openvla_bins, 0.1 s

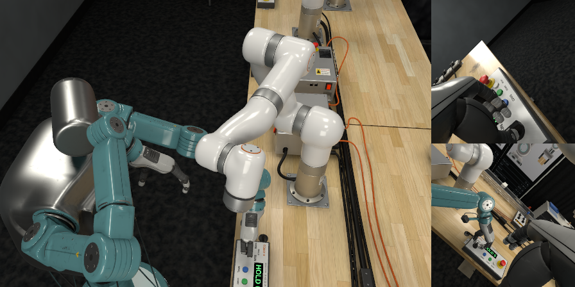R -137 106 1041, 2 71 71, 99 6 -10, 96, tips 15 -12 123, 21 106 124, 4 106 125. L 97 318 1238, 2 71 71, 11 -70 70, 21, tips 16 -30 123, 21 -65 125, 4 -67 125. Camera 2088, -2 -71 -71

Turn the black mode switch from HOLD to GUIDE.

128 128 128 128 128 128 255 128 128 128 128 128 128 128 128 128 128 130 130 128 128 128 52 129 122 127 128 132 127 128 129 126
